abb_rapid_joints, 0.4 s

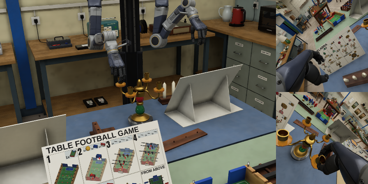R joints -2 21 -20 84 7 -67 1, 538 -46 236, 1 -1 -100, 93 37 0, 20, tips 14 28 124, 24 63 125, 6 62 125, -9 41 57, -21 41 52. L joints -10 10 66 135 9 -106 -26, 303 397 368, 0 0 -100, -89 -46 0, 44, tips 15 -17 124, 24 -76 125, 6 -76 125, -10 -40 66, -22 -39 60. Torso joints 836. Base. Camera 2085 65 811, -92 -1 -39, 0 100 -3
T_ROB_R: MoveAbsJ [-1.9,21.5,-20.2,84.1,6.5,-67.0,0.6], vmax, fine, tool0;
T_ROB_R: g_MoveTo 19.6;
T_ROB_R: Set_thumb [14.2,28.0,124.3];
T_ROB_R: Set_index [24.1,63.2,125.1];
T_ROB_R: Set_middle [6.1,62.1,125.1];
T_ROB_R: Set_ring [-9.5,41.0,57.1];
T_ROB_R: Set_little [-21.5,40.7,51.7];
T_ROB_L: MoveAbsJ [-10.4,10.0,66.4,134.5,9.2,-105.7,-25.6], vmax, fine, tool0;
T_ROB_L: g_MoveTo 43.8;
T_ROB_L: Set_thumb [15.3,-17.2,124.1];
T_ROB_L: Set_index [23.9,-75.8,125.0];
T_ROB_L: Set_middle [6.3,-76.2,125.1];
T_ROB_L: Set_ring [-10.1,-40.4,65.8];
T_ROB_L: Set_little [-21.5,-38.8,59.8];
Set_torso [836.1];
Set_base [0.0,0.0,0.0];

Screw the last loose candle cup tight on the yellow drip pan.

T_ROB_R: MoveAbsJ [-17.5,26.7,-18.2,76.9,-23.9,-83.2,57.9], vmax, fine, tool0;
T_ROB_R: g_MoveTo 5.0;
T_ROB_R: Set_thumb [18.1,46.0,119.3];
T_ROB_R: Set_index [22.6,56.0,123.0];
T_ROB_R: Set_middle [5.8,54.1,121.6];
T_ROB_R: Set_ring [-10.1,42.5,55.7];
T_ROB_R: Set_little [-21.1,40.7,51.8];
T_ROB_L: MoveAbsJ [-10.4,10.1,66.3,134.4,9.1,-105.6,-25.6], vmax, fine, tool0;
T_ROB_L: Set_thumb [15.9,-16.7,124.1];
T_ROB_L: Set_index [23.9,-76.2,125.0];
T_ROB_L: Set_middle [6.3,-76.1,125.1];
T_ROB_L: Set_ring [-10.2,-40.1,65.5];
T_ROB_L: Set_little [-21.2,-39.3,59.4];
